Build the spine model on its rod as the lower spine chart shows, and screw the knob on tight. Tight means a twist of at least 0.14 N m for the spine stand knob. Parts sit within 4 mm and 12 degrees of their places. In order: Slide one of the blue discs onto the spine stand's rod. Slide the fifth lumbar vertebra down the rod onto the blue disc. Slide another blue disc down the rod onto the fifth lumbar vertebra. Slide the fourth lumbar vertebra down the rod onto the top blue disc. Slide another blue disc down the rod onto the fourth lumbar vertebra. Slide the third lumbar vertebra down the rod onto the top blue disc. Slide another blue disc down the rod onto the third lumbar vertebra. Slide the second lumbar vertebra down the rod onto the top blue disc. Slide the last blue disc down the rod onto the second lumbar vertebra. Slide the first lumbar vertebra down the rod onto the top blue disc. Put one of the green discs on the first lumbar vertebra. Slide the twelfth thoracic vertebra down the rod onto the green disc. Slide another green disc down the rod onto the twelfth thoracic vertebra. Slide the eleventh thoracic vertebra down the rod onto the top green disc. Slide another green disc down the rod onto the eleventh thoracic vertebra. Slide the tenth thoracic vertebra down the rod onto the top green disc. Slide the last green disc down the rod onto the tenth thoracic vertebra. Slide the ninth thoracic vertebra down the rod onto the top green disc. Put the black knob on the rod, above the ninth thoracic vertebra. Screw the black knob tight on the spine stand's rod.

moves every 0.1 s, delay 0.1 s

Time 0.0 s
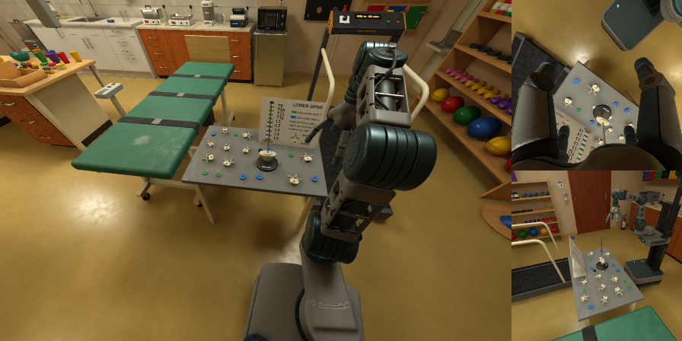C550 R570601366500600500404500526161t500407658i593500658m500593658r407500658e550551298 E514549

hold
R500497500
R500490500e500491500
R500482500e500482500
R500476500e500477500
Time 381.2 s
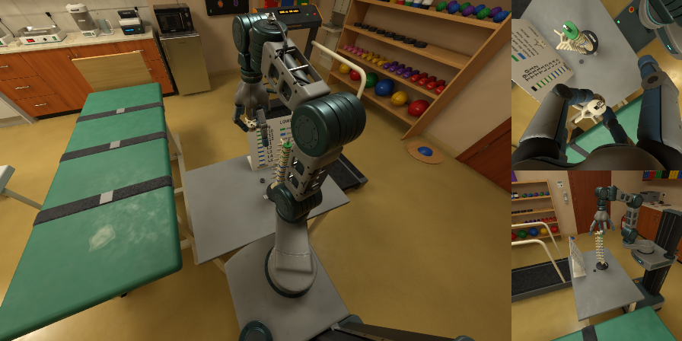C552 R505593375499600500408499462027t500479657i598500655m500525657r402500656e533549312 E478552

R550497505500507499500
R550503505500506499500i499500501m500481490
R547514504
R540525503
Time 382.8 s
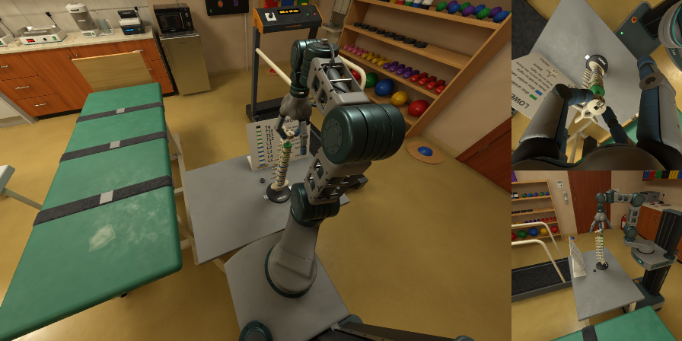C552 R533608378500600500406500465027t500479657i597500656m500524657r402500655e543549307 E478552

R500501500
R500502500
R500502500
R500502500
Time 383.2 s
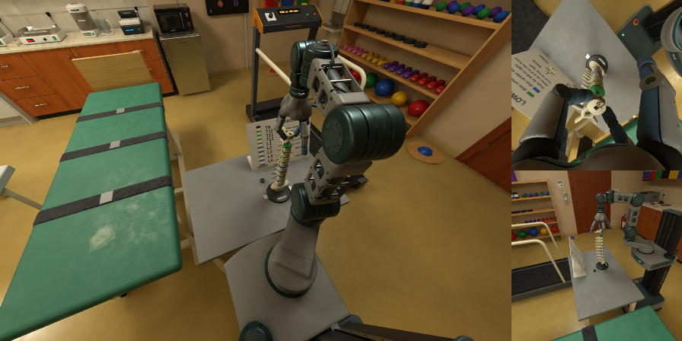C552 R533608378500600500407500463027t500479657i597500656m500524657r402500656e543549307 E478552

R500503500
R500503500
R500503500
R500502500
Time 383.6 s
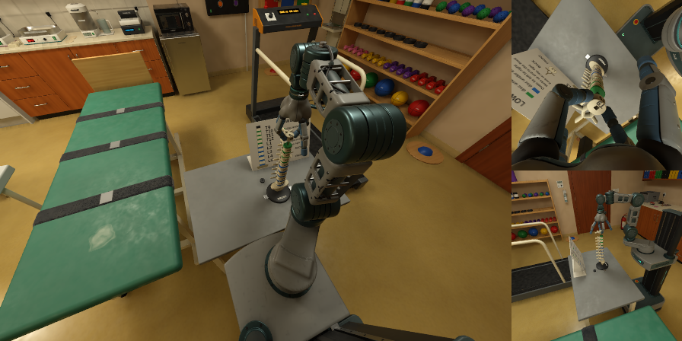C552 R533610378500600500407500463027t500479657i597500656m500524657r402500655e543549307 E478552

R500502499
hold
hold
hold
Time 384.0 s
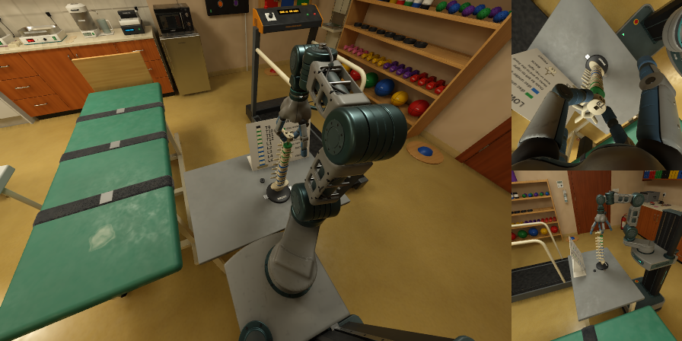C552 R533610378500600500407500463027t500479657i597500656m500524657r402500656e543549306 E478552

R500501501
R500503501
R500504500
R500504499
R500503499
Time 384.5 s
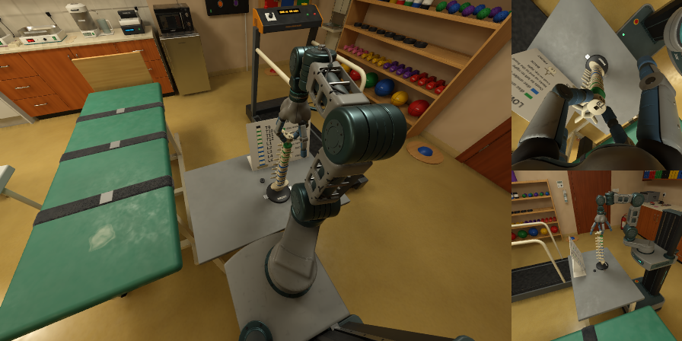C552 R533612378500600500407500463027t500479657i597500656m500524657r402500656e543549306 E478552

R500503500
R500503501
R500504500
R500504500
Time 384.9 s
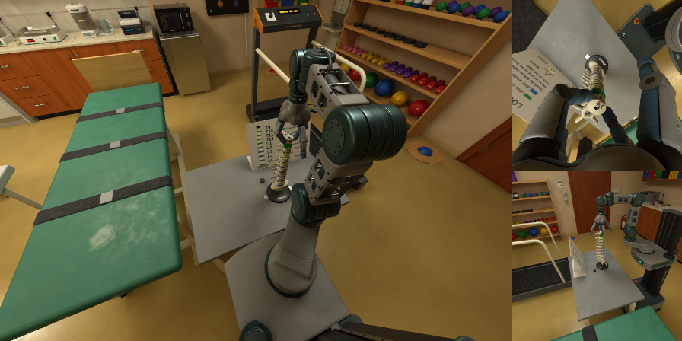C552 R533613378500600500407500463027t500479657i597500656m500525657r402500656e543549306 E478552

R500504500
R500504500
R500504500
R500504500
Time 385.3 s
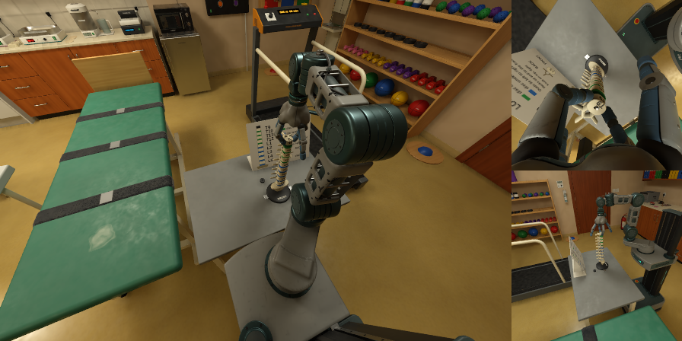C552 R533615378500600500407500463027t500479657i597500656m500525657r402500656e543549306 E478552

R500504501
R500504501
R500503501
hold
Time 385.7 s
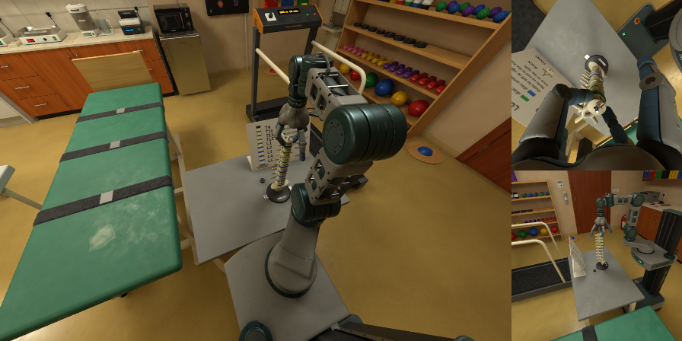C552 R533616378500600500407500463027t500479657i597500656m500525657r402500656e543549307 E478552

R500501500
hold
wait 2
R500501500
R500502500
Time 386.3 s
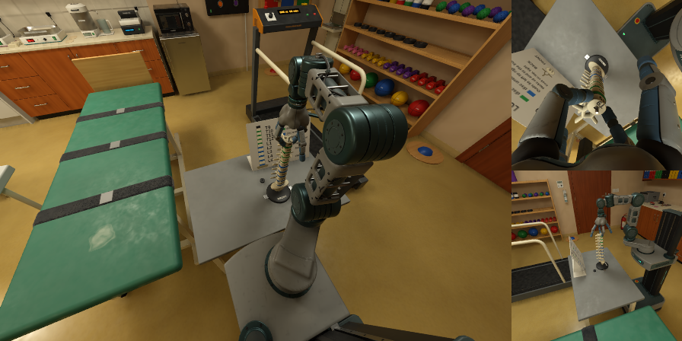C552 R533617378500600500407500463027t500479657i597500656m500525657r402500656e543549306 E478552

R500502500
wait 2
Rt500506498m500485494
Rt500487505i499500500m500505503r501500501
Rt500461508i497500501m500535508r503500502
